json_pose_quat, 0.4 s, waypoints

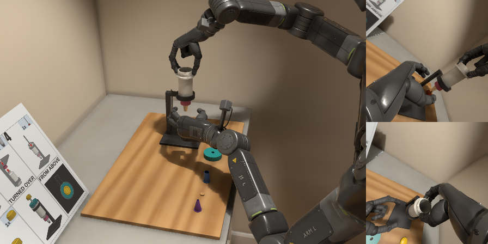R 586 -199 257, 2 1 -100, 100 -1 2, 37, tips 15 20 124, 24 73 125, 6 71 125, -10 43 56, -22 42 51. L 558 -146 143, 46 -88 -9, -89 -46 0, 58, tips 15 -11 124, 24 -83 125, 6 -83 125, -10 -40 66, -21 -39 60. Base. Camera 154 815 700, 35 -80 -49, -92 -40 -1
{"right": {"position": [0.586, -0.199, 0.257], "rotation": [0.004, 0.711, 0.703, 0.009], "gripper": 0.037, "thumb": [0.015, 0.020, 0.124], "index": [0.024, 0.073, 0.125], "middle": [0.006, 0.071, 0.125], "ring": [-0.010, 0.043, 0.056], "little": [-0.022, 0.042, 0.051]}, "left": {"position": [0.558, -0.146, 0.143], "rotation": [0.352, 0.631, -0.381, 0.577], "gripper": 0.058, "thumb": [0.015, -0.011, 0.124], "index": [0.024, -0.083, 0.125], "middle": [0.006, -0.083, 0.125], "ring": [-0.010, -0.040, 0.066], "little": [-0.021, -0.039, 0.060]}, "base": [0.000, 0.000, 0.000]}

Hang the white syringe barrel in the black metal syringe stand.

{"right": {"position": [0.586, -0.198, 0.254], "rotation": [0.002, 0.711, 0.703, 0.001], "gripper": 0.022, "thumb": [0.018, 0.051, 0.114], "index": [0.022, 0.057, 0.121], "middle": [0.005, 0.057, 0.120], "ring": [-0.011, 0.042, 0.056]}, "left": {"ring": [-0.010, -0.040, 0.067]}}
